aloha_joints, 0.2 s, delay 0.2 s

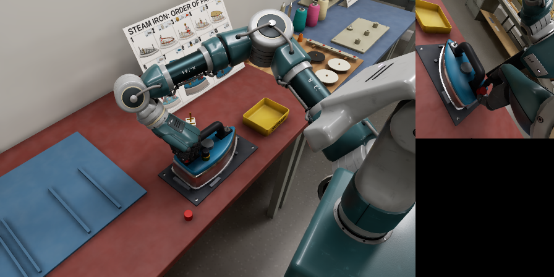R joints 115 25 -114 90 -46 108 37, 443 -88 104, 0 0 -100, -92 -39 0, 8, tips 16 31 124, 15 62 126, 7 45 63, -10 43 56, -22 42 51. Torso joints 556. Base. Camera 113 308 707, 38 -57 -72, -83 -56 0
[1.999, 0.430, -1.986, 1.576, -0.798, 1.887, 0.644, 0.09, 0.016, 0.031, 0.124, 0.015, 0.062, 0.126, 0.007, 0.045, 0.063, -0.010, 0.043, 0.056, -0.022, 0.042, 0.051, 0.556, 0.000, 0.000, 0.000]

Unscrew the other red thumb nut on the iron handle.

[2.000, 0.430, -1.986, 1.576, -0.799, 1.886, 0.644, 0.15, 0.016, 0.027, 0.124, 0.015, 0.067, 0.126, 0.007, 0.045, 0.062, -0.010, 0.043, 0.056, -0.021, 0.041, 0.051, 0.556, 0.000, 0.000, 0.000]
